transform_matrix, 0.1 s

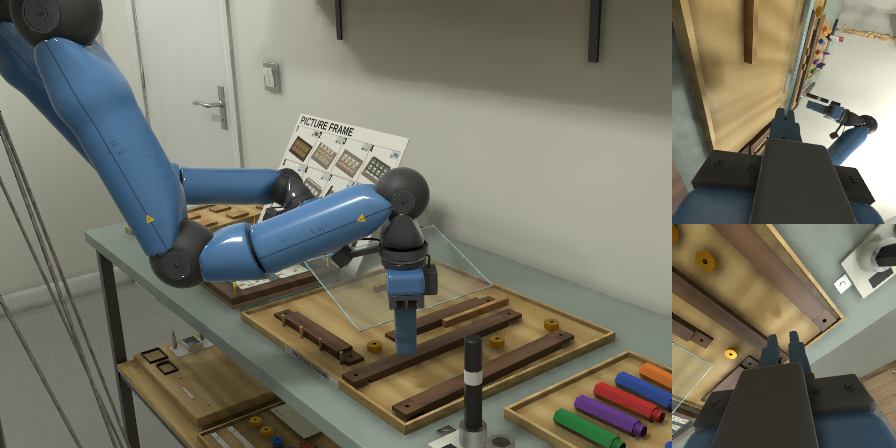R 435 -472 935, 0 0 -100, -57 -82 0, 17. L 555 -127 941, -2 -91 -41, 0 -41 91, 2. Base. Camera -209 -1311 1470, 51 80 -31, 83 -55 -5
right matrix: 0.825 -0.565 -0.003 0.435 -0.565 -0.825 0.000 -0.472 -0.002 0.002 -1.000 0.935; gripper: 0.017
left matrix: 1.000 -0.001 -0.018 0.555 -0.017 -0.405 -0.914 -0.127 -0.006 0.914 -0.405 0.941; gripper: 0.002
base: 0.000 0.000 0.000

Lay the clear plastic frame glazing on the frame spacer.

right matrix: 0.825 -0.565 -0.003 0.435 -0.565 -0.825 -0.001 -0.472 -0.002 0.002 -1.000 0.935
left matrix: 1.000 -0.004 -0.016 0.555 -0.017 -0.423 -0.906 -0.126 -0.003 0.906 -0.423 0.953; gripper: 0.000
